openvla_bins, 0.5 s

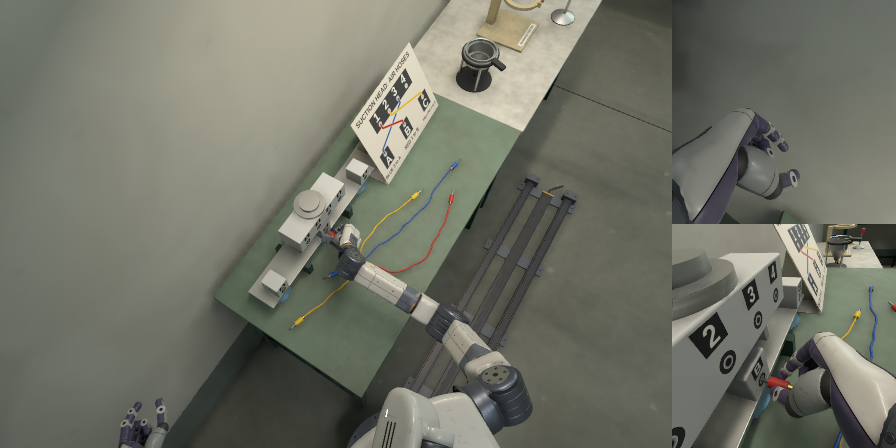R -6 36 1601, -49 3 87, 55 -77 34, 2, tips 17 35 124, 16 58 126, 6 45 62, -10 43 55, -22 42 51. L -371 361 946, -11 -69 71, 99 -17 -2, 15, tips 15 -25 124, 15 -68 125, 6 -44 74, -10 -40 66, -21 -39 60. Base. Camera 1549, -7 -44 -90

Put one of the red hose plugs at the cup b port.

126 126 129 128 128 128 0 127 128 129 128 128 128 128 128 128 128 128 128 128 128 128 128 128 128 128 128 128 41 128 128 128 128 128 128 128 128 128 128 128 128 128 128 128 128 128 128
